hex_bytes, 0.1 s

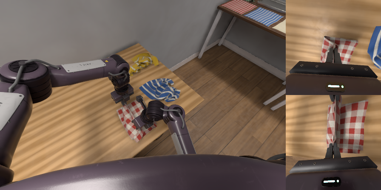R -27 668 248, -37 93 9, 75 24 62, 3. L -109 669 374, -4 100 -3, 80 5 60, 3. Base. Head -6 57. Camera 1591, 0 84 54, 100 0 0

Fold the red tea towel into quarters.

7E588F83A800800800F297FD88385D800800800F1F800800800800800
